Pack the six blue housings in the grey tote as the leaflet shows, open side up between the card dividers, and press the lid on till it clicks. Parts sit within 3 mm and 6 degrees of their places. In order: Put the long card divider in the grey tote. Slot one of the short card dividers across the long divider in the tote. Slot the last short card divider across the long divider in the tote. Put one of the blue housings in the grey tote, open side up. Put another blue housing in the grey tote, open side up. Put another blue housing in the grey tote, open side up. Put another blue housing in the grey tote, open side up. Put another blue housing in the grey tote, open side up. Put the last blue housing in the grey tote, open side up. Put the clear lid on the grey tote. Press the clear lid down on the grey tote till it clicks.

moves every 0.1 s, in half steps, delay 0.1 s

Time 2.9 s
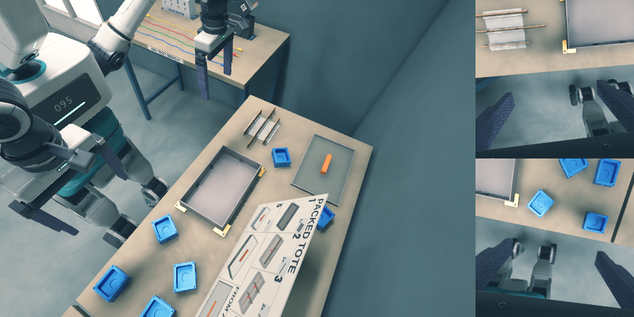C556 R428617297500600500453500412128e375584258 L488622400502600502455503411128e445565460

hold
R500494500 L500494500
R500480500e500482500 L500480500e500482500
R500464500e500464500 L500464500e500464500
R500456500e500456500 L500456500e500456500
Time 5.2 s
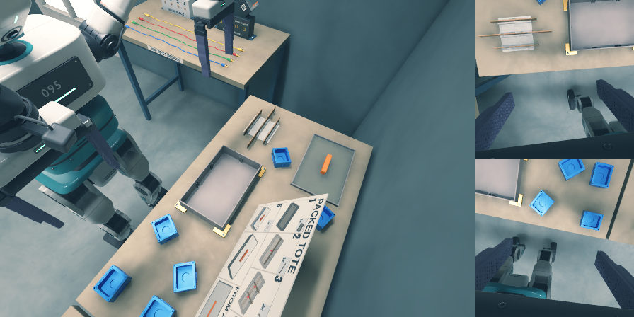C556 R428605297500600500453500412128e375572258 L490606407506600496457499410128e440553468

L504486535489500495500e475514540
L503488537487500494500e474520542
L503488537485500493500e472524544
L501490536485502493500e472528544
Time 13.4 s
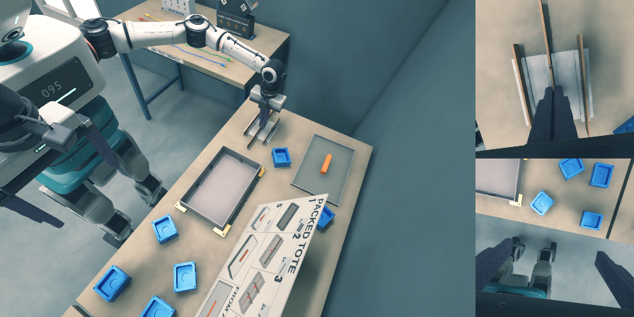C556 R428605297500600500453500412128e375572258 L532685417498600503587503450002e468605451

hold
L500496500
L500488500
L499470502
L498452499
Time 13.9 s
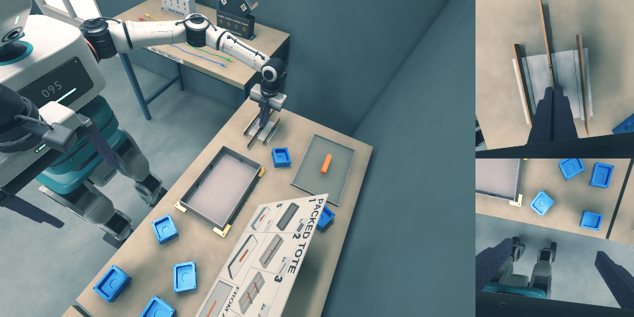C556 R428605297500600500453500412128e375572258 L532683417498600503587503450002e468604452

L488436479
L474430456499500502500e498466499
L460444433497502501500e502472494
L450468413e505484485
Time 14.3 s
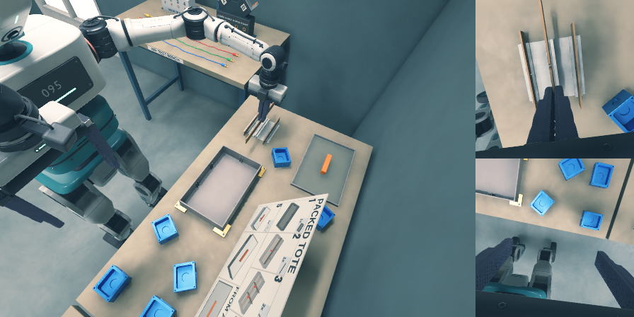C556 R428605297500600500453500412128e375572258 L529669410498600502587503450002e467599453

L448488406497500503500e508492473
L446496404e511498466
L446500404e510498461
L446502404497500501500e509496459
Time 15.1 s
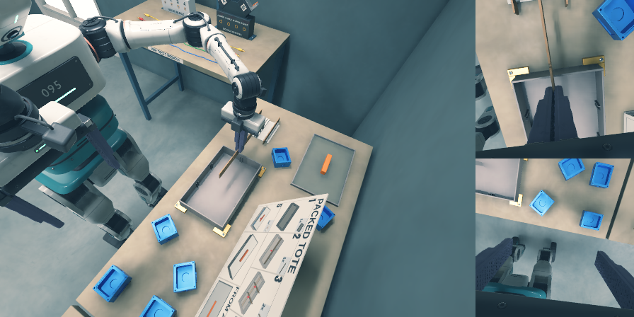C556 R428605297500600500453500412128e375572258 L505667368496600499587503450002e471596437

L450506411e501500442
L453510414497500501500e498498441
L463510430497500501500
L473508452497500501500
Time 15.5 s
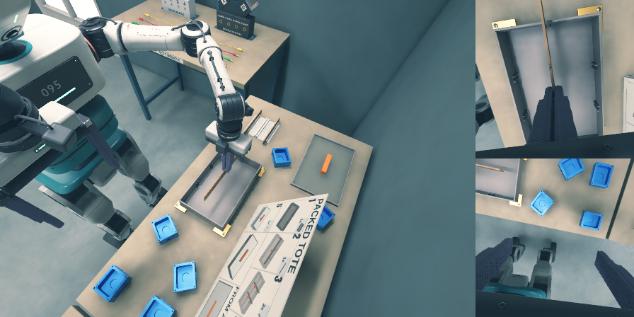C556 R428605297500600500453500412128e375572258 L494669349495600498586503450002e471596423

L487504475
hold
L500500500
hold
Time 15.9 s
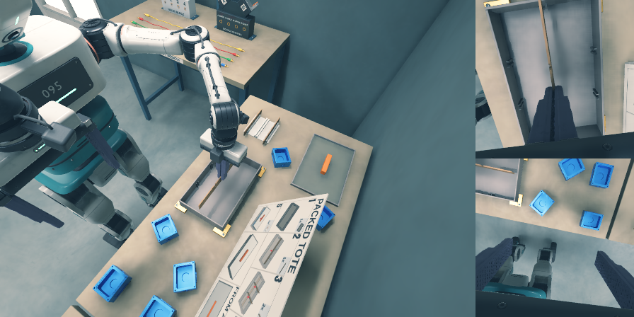C556 R428605297500600500453500412128e375572258 L492669344494600497587503450002e471597418

hold
L501506498
L499512496
L499516497
L500514500
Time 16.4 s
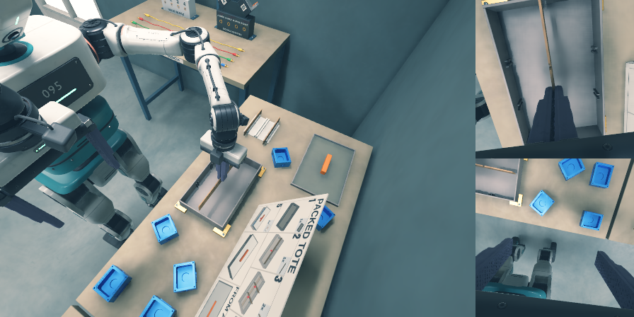C556 R428605297500600500453500412128e375572258 L492671344494600497587503450002e471598418

L500512500
L501510503
L503508505
L504506508
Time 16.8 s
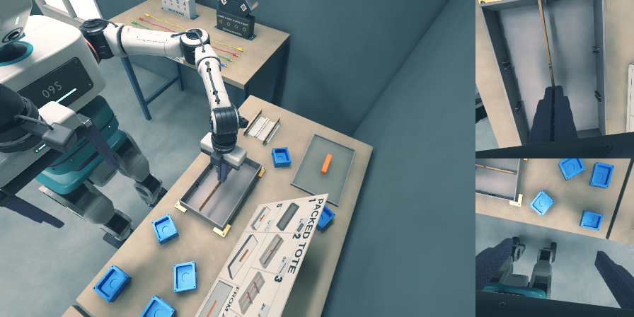C556 R428605297500600500453500412128e375572258 L492673344494600497587503450002e471599418

L503510505503500499500
L502514501505500497500
L501514498508500496500
L498514499506500495500
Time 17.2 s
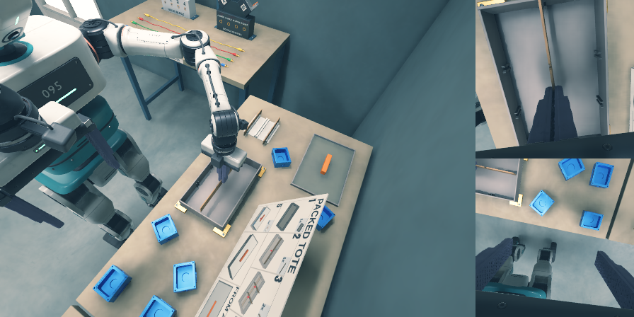C556 R428605297500600500453500412128e375572258 L493676345496600499587504450002e471600417

L498516499503500497500
L498518499503500499500
L499520497503500499500
L498522499
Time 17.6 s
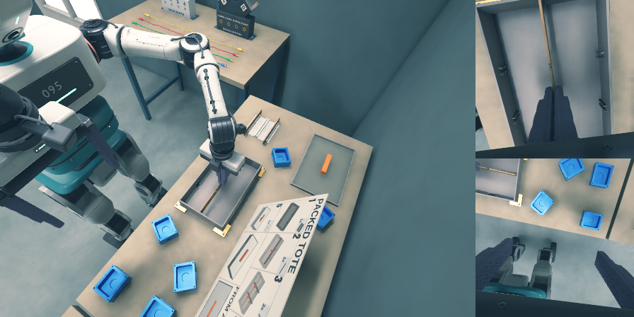C556 R428605297500600500453500412128e375572258 L492679344498600502587503450002e471601415

L499522502
L501520503
L500516500
L501510498
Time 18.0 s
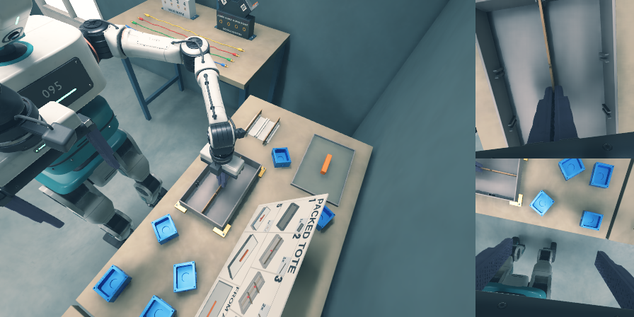C556 R428605297500600500453500412128e375572258 L492684345498600503587503450002e471604414

L501506498
L500502500
hold
hold
L500500500500500500524
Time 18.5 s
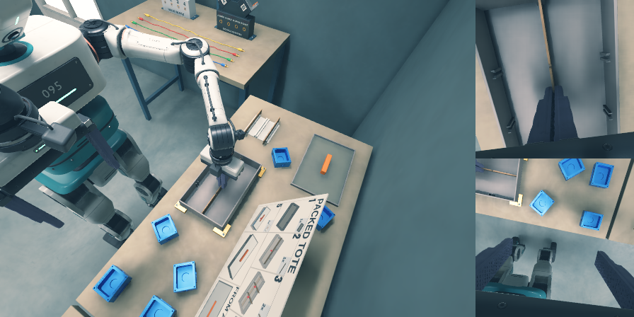C556 R428605297500600500453500412128e375572258 L492685345498600503587503450002e470604414

hold
hold
hold
hold
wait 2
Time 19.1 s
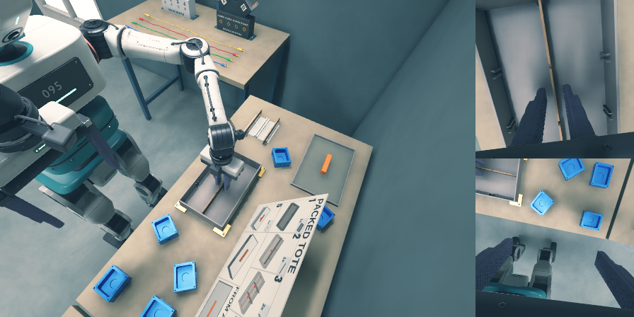C556 R428605297500600500453500412128e375572258 L492685345498600503587503450026e470604414

hold
L500496500
L500490500e501488498
L501474498
L504458501500500500504
L518446522
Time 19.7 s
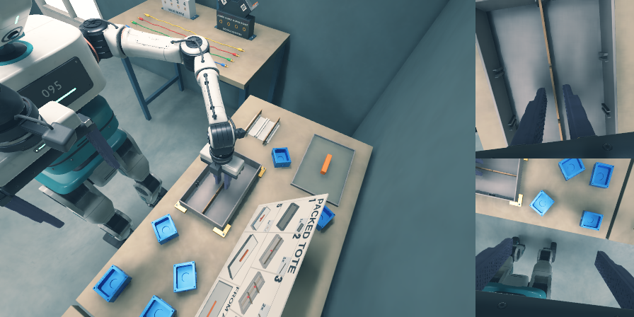C556 R428605297500600500453500412128e375572258 L492682344498600503587503450026e470602414

L534446546
L547460565
L556480576e504488554
L561492580e501490551
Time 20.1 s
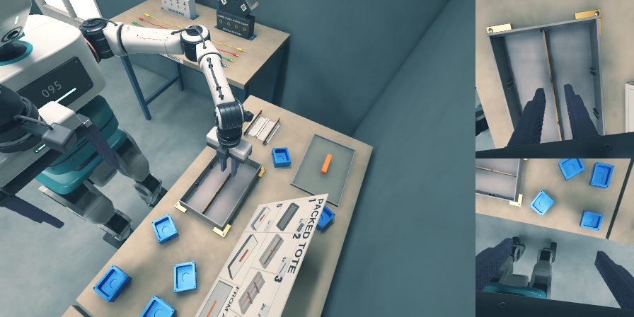C556 R428605297500600500453500412128e375572258 L499672353498600502587503450030e471598422

L561498580
L561500580
L562498578500500500500
L561500580
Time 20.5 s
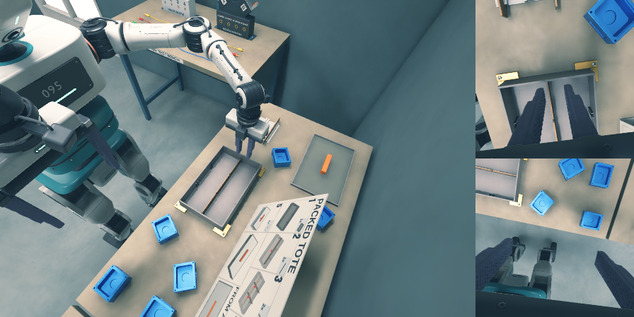C556 R428605297500600500453500412128e375572258 L512670371498600502587503450030e471597432

L562500582
L562504582e498502518
L561508580e499502510
L560510577e503506499
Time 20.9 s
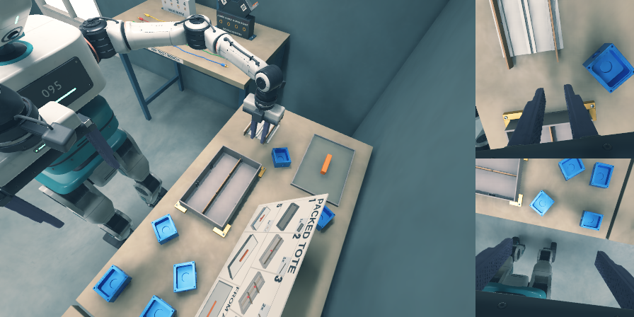C556 R428605297500600500453500412128e375572258 L526671389497600502587503450030e471598438

L555514572e502510492
L543512555
L530510537
L516506517
